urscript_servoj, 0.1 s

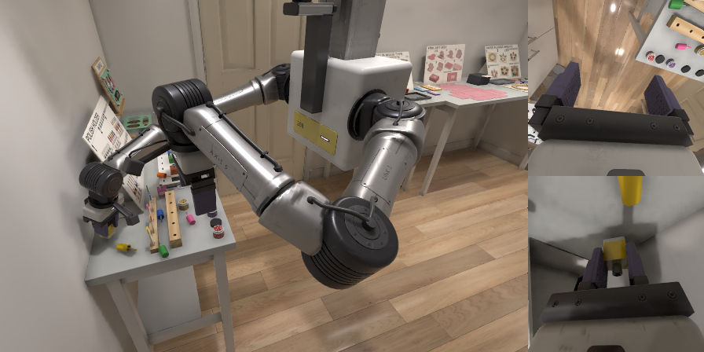R joints 76 11 -87 51 64 -80 85, 703 -126 52, 19 -18 -97, 68 74 0, 29. L joints 81 35 -60 106 89 -115 69, 494 165 286, 0 0 -100, 0 -100 0, 94. Torso joints 379. Base. Camera 589 615 601, -40 -74 -53, -88 47 0
servoj([1.3347, 0.1975, -1.5204, 0.8834, 1.1222, -1.3947, 1.4785]) # right
rq_move(176) # right
servoj([1.4076, 0.6154, -1.0545, 1.8576, 1.5572, -2.0114, 1.2046]) # left
rq_move(0) # left
set_torso([0.379])
set_base([0.000, 0.000, 0.0000])

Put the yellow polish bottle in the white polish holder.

servoj([1.3860, 0.2284, -1.4925, 0.9603, 1.1392, -1.4734, 1.4961]) # right
rq_move(192) # right
set_base([0.000, 0.000, -0.0001])
